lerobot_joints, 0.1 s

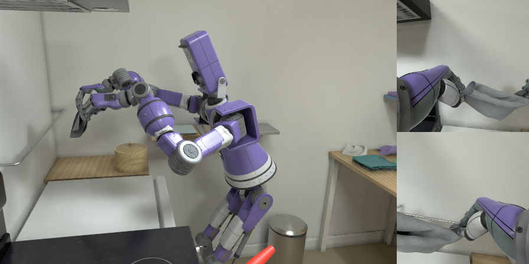R joints 122 31 -71 92 46 -77 81, 661 -69 402, 44 29 -85, 89 -29 36, 0, tips 15 39 124, 20 51 126, 9 51 127, -12 46 119. L joints 99 41 -40 111 41 -77 75, 612 128 424, 53 -47 -71, -85 -30 -43, 0, tips 15 -47 121, 21 -57 125, 5 -56 124, -12 -52 122. Torso joints 447. Base. Camera 534 1388 724, -25 -92 -29, -97 26 2
{"right_j1.pos": 121.7, "right_j2.pos": 31.4, "right_j3.pos": -70.7, "right_j4.pos": 92.2, "right_j5.pos": 46.0, "right_j6.pos": -76.8, "right_j7.pos": 80.8, "right_grip.pos": 0, "right_thumb_x.pos": 14.6, "right_thumb_y.pos": 39.0, "right_thumb_z.pos": 124.1, "right_index_x.pos": 20.2, "right_index_y.pos": 50.5, "right_index_z.pos": 125.6, "right_middle_x.pos": 8.6, "right_middle_y.pos": 51.0, "right_middle_z.pos": 126.7, "right_ring_x.pos": -12.2, "right_ring_y.pos": 46.0, "right_ring_z.pos": 119.4, "left_j1.pos": 98.8, "left_j2.pos": 41.3, "left_j3.pos": -40.0, "left_j4.pos": 110.8, "left_j5.pos": 40.7, "left_j6.pos": -77.0, "left_j7.pos": 74.5, "left_grip.pos": 0, "left_thumb_x.pos": 15.1, "left_thumb_y.pos": -46.5, "left_thumb_z.pos": 121.5, "left_index_x.pos": 20.6, "left_index_y.pos": -57.3, "left_index_z.pos": 125.3, "left_middle_x.pos": 4.6, "left_middle_y.pos": -56.2, "left_middle_z.pos": 123.9, "left_ring_x.pos": -12.5, "left_ring_y.pos": -52.2, "left_ring_z.pos": 121.9, "t1.pos": 447.3, "forward.pos": 0.0, "left.pos": 0.0, "turn_left.pos": 0.0}

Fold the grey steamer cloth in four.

{"right_j1.pos": 119.9, "right_j2.pos": 32.4, "right_j3.pos": -70.1, "right_j4.pos": 95.6, "right_j5.pos": 44.9, "right_j6.pos": -76.1, "right_j7.pos": 83.6, "right_grip.pos": 0, "right_thumb_x.pos": 19.0, "right_thumb_y.pos": 71.4, "right_thumb_z.pos": 108.2, "right_index_x.pos": 19.0, "right_index_y.pos": 30.9, "right_index_z.pos": 116.1, "right_middle_x.pos": 4.9, "right_middle_y.pos": 39.3, "right_middle_z.pos": 119.7, "right_ring_x.pos": -12.1, "right_ring_y.pos": 45.9, "right_ring_z.pos": 119.3, "left_j1.pos": 103.9, "left_j2.pos": 40.5, "left_j3.pos": -41.0, "left_j4.pos": 106.7, "left_j5.pos": 45.5, "left_j6.pos": -80.3, "left_j7.pos": 67.9, "left_grip.pos": 0, "left_thumb_x.pos": 17.6, "left_thumb_y.pos": -60.1, "left_thumb_z.pos": 115.4, "left_index_x.pos": 19.9, "left_index_y.pos": -44.1, "left_index_z.pos": 120.1, "left_middle_x.pos": 4.8, "left_middle_y.pos": -52.4, "left_middle_z.pos": 122.1, "left_ring_x.pos": -12.5, "left_ring_y.pos": -52.8, "left_ring_z.pos": 121.9, "t1.pos": 447.3, "forward.pos": -0.1, "left.pos": 0.0, "turn_left.pos": 0.0}
